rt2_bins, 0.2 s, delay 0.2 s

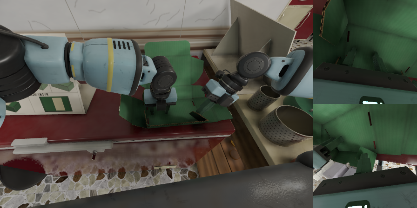R 432 -213 56, -11 50 -86, -8 -86 -50, 0. L 483 -63 15, 6 0 -100, -5 -100 0, 49. Base. Head -8 52. Camera 204 -10 428, 61 -9 -79, -14 -99 0

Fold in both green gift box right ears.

0 125 133 126 128 128 128 255 128 128 128 128 128 128 141 128 128 128 128 128
